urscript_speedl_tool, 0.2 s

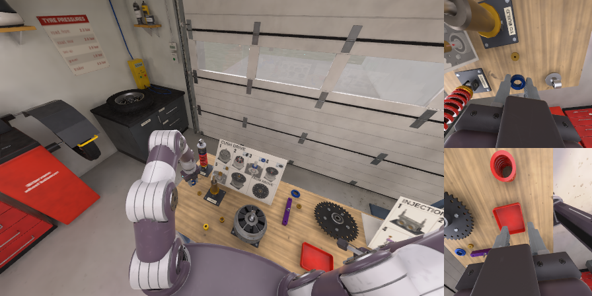R 464 700 78, -1 100 0, -49 0 -87, 40. L -171 748 492, 0 100 2, -74 1 -67, 31. Base. Camera 880, 0 69 72, 100 0 0

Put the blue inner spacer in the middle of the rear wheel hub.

speedl(in_tool([0.000, 0.000, 0.000, 0.00, 0.00, 0.00]), a=5) # right
rq_move(146) # right
speedl(in_tool([0.225, 0.056, -0.160, 0.00, 0.00, 0.00]), a=5) # left
rq_move(208) # left
set_base([0.000, 0.000, 0.00])
